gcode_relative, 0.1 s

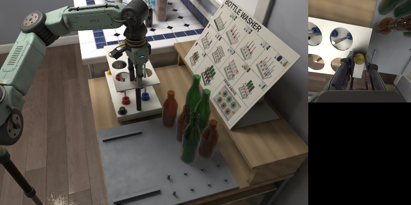R 667 139 998, -1 0 -100, 17 -98 0, 27. Base. Camera 527 -566 1582, 20 68 -70, 96 -27 1

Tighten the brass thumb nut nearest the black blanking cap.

G91 G1 X0.0 Y0.0 Z0.0 A0.1 B0.1 C-11.3 S21.4
